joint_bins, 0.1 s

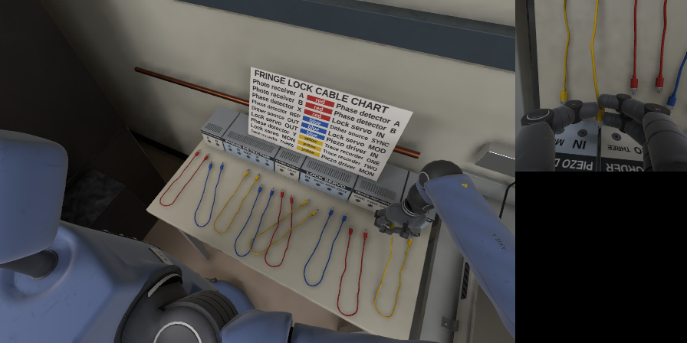R joints 110 73 -122 108 -77 1 31, 632 -576 62, 1 -1 -100, -6 100 -1, 1, tips 0 -15 158, 15 4 160, -15 13 160. Torso joints 747. Base. Camera 135 -369 1001, 45 31 -84, 47 -88 -7

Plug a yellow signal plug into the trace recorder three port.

127 123 126 126 132 129 129 0 128 128 128 128 128 128 128 128 128 127 128 128 128
